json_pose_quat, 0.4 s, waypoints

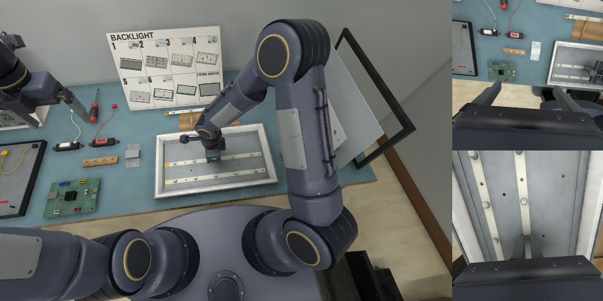R 388 -13 25, 0 0 -100, 100 -1 0, 11. L 388 340 334, 0 0 -100, 0 -100 0, 110. Base. Head -8 62. Camera 36 -8 736, 47 -7 -88, -15 -99 0
{"right": {"position": [0.388, -0.013, 0.025], "rotation": [0.001, 0.711, 0.703, 0.001], "gripper": 0.011}, "left": {"position": [0.388, 0.340, 0.334], "rotation": [0.000, 1.000, 0.000, -0.001], "gripper": 0.110}, "base": [0.000, 0.000, 0.000], "head": [-0.148, 1.079]}

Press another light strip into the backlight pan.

{"right": {"position": [0.388, -0.014, 0.018], "rotation": [0.000, 0.711, 0.703, -0.001], "gripper": 0.004}, "left": {"rotation": [0.000, 1.000, 0.000, 0.000]}, "base": [0.000, 0.000, 0.001]}
